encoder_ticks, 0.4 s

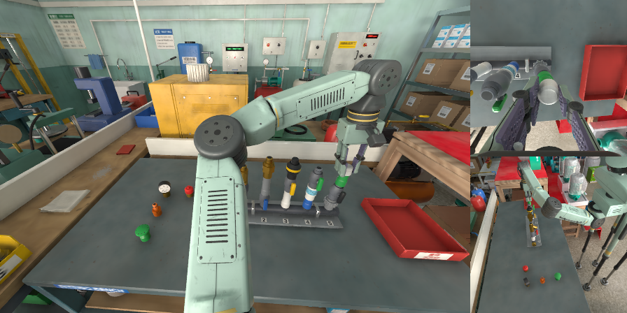R joints -12 116 76 81 64 99 106, 659 -323 220, 0 -12 -99, -4 -99 12, 27. Torso joints 617. Base. Camera 245 2 518, 84 1 -54, 2 -100 0
1914,3367,2918,2973,2770,3175,3251,27,617,0,0,2048

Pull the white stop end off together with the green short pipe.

1956,3390,2947,2924,2770,3231,3264,17,617,0,0,2048
